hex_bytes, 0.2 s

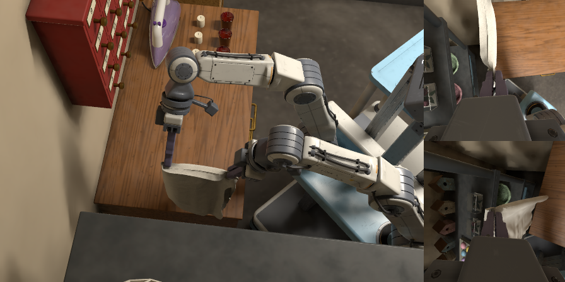R -80 1026 438, -15 81 -57, 6 58 81, 2. L 73 1026 409, -35 93 14, 13 -10 99, 3. Camera 1440, 2 90 43, 100 -2 0

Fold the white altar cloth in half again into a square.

80279C85783B7F7809FFF7FC77A7F586480D815F4E
